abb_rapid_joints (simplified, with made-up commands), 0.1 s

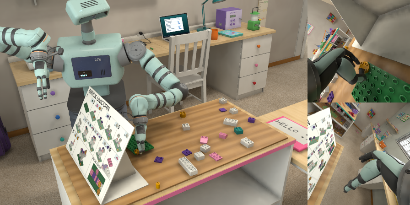R joints 135 74 -96 116 -118 86 -132, 516 -153 332, 3 0 -100, 100 0 3, 81, tips 13 -10 103, 18 89 104, 3 89 105. L joints 49 47 -38 109 58 -96 85, 563 185 37, 2 -1 -100, -100 -1 -2, 8, tips 14 -24 91, 15 -52 91, 5 -36 60. Torso joints 172. Base. Camera 1622 111 797, -89 12 -45, 15 99 -4
T_ROB_R: MoveAbsJ [135.2,73.8,-95.6,116.4,-118.4,85.8,-131.9], v10, fine, tool0;
T_ROB_R: g_MoveTo 80.6;
T_ROB_R: Set_thumb [12.6,-10.3,103.3];
T_ROB_R: Set_index [17.8,89.0,104.3];
T_ROB_R: Set_middle [3.4,89.5,105.3];
T_ROB_L: MoveAbsJ [49.0,47.5,-38.2,109.5,58.4,-96.2,84.7], v10, fine, tool0;
T_ROB_L: g_MoveTo 7.7;
T_ROB_L: Set_thumb [14.4,-23.8,90.6];
T_ROB_L: Set_index [15.0,-51.9,91.5];
T_ROB_L: Set_middle [5.5,-36.3,60.2];
Set_torso [172.1];
Set_base [0.0,0.0,0.0];

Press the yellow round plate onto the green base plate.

T_ROB_R: Set_thumb [12.6,-10.2,103.3];
T_ROB_L: MoveAbsJ [49.2,47.6,-38.0,109.8,59.1,-96.9,85.0], v30, fine, tool0;
T_ROB_L: g_MoveTo 6.8;
T_ROB_L: Set_thumb [14.8,-24.7,89.9];
T_ROB_L: Set_index [15.0,-53.4,91.1];
T_ROB_L: Set_middle [5.4,-36.8,62.2];
Set_base [0.1,0.0,0.0];
